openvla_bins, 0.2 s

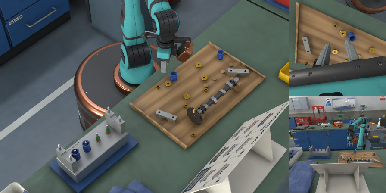R 80 -122 1916, 1 65 76, 17 -75 64, 38. Camera 1533, -2 -64 -77

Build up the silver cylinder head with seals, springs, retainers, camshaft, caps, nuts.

143 127 155 129 129 129 88
